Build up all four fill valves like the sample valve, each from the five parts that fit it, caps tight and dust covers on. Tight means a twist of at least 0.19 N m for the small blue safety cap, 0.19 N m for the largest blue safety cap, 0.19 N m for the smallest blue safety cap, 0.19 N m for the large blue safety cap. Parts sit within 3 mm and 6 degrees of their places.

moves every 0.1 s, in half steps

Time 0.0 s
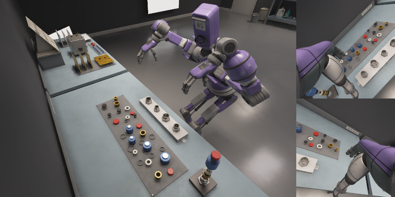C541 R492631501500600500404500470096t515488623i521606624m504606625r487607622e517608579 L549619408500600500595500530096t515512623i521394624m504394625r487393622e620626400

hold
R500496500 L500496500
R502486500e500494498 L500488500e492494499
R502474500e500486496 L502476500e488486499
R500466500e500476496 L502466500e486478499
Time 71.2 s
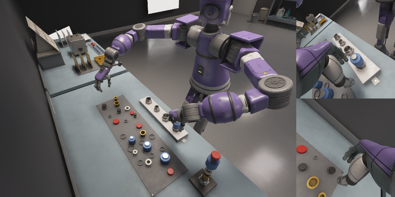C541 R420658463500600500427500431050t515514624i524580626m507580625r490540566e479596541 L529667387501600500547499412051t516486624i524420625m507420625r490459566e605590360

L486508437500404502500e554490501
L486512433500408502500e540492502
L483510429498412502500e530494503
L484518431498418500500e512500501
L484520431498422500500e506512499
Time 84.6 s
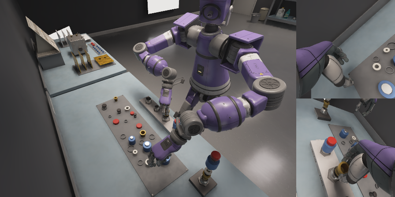C541 R519673422500600500472500404032t515522624i524569625m506570625r490542556e481618507 L504658336500600500592500539050t514486625i524421626m506421625r490460566e598592360

R500506500500500502500
R500514500498500504500
R500516500498500504500
R500516500
R500520500
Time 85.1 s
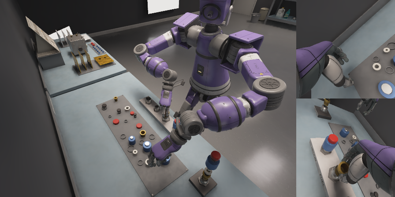C541 R519677422498600500472499404032t515522624i524569625m506570625r490542556e482620507 L504658336500600500592500539050t514486625i524421626m506421625r490460566e598592360

R500522502
R500520500
R500518500
hold
hold
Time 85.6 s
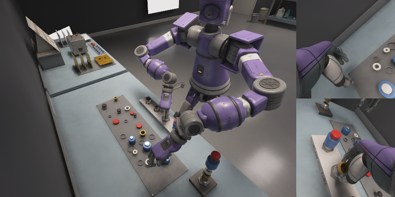C541 R519681422498600500472499404032t515522624i524569625m506570625r490542556e483623507 L504658336500600500592500539050t514486625i524421626m506421625r490460566e598592360

hold
R500502500500502500500t501508499i499495499m500496499
Rt499500500i500499500m500499500
R500500500500504500500t500499500i500501500m500501500
Rt500499500i500502500m500502500
Rt500499500i500503500m500502500
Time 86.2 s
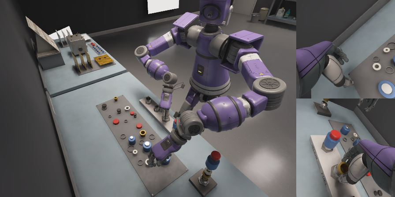C541 R519681422498600499470499405036t514520625i524571626m506572626r490542556e484623507 L504659336500600500592500539050t514486625i524421626m506421625r490460566e598592360

R500498500502498500500t500498500i500503500m500503500
R500488500t500493500i500509500m500507500r500499504
R492474503500498498500t500495500i499507500r500499505e488476505
R467470515500498496500r500499505
R436474528502502496500r500499506
